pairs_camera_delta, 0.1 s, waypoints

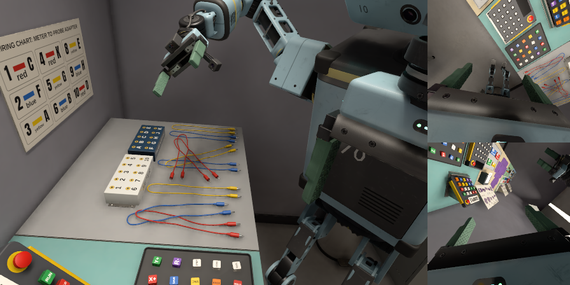R -82 -140 546, -14 74 -66, 73 -38 -57, 110. L 139 75 220, -7 84 53, -63 -45 63, 110. Base. Camera 587, 7 -85 -53

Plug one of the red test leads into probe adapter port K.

R: position x=-50 y=+2 z=+57 rotation rx=-11.9 ry=+38.8 rz=-14.4 | L: position x=+0 y=-1 z=+0 | base forward=+0 left=+0 turn_left=+0.0
